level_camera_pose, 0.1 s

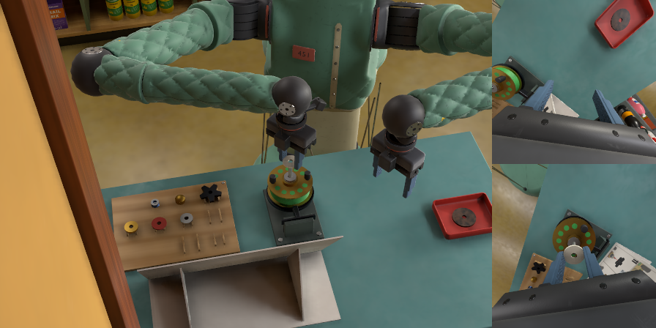R 57 1344 1191, 0 100 0, 78 0 -63, 34. L 282 1311 1089, 0 100 0, 68 0 -73, 75. Camera 1514, -3 75 66, 100 4 0
R514836548500600500578500437034 L571828522500600500568500427075

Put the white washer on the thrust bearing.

R514837548500600500578500437030
